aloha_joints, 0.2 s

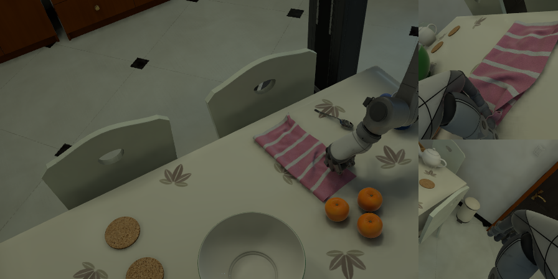R joints 111 31 -69 91 -103 93 -98, 552 104 401, 0 0 -100, 100 0 0, 104, tips 9 -10 133, 25 112 135, 7 113 135, -11 113 131. L joints -2 100 -56 84 3 23 80, 400 698 7, -7 2 -100, -96 25 7, 0, tips 18 -43 123, 19 -57 125, 7 -48 72, -11 -45 63. Torso joints 667. Camera 956 1273 1057, -20 -63 -75, -89 45 -13
[-0.033, 1.746, -0.980, 1.458, 0.057, 0.400, 1.389, 0.00, 0.018, -0.043, 0.123, 0.019, -0.057, 0.125, 0.007, -0.048, 0.072, -0.011, -0.045, 0.063, 1.936, 0.543, -1.203, 1.581, -1.797, 1.626, -1.704, 1.00, 0.009, -0.010, 0.133, 0.025, 0.112, 0.135, 0.007, 0.113, 0.135, -0.011, 0.113, 0.131, 0.667]

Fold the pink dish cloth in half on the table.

[-0.008, 1.740, -0.998, 1.423, 0.025, 0.454, 1.384, 0.00, 0.019, -0.053, 0.120, 0.021, -0.047, 0.120, 0.007, -0.048, 0.069, -0.011, -0.045, 0.061, 1.936, 0.542, -1.203, 1.580, -1.797, 1.626, -1.704, 1.00, 0.009, -0.010, 0.133, 0.025, 0.112, 0.135, 0.007, 0.113, 0.135, -0.011, 0.113, 0.131, 0.667]
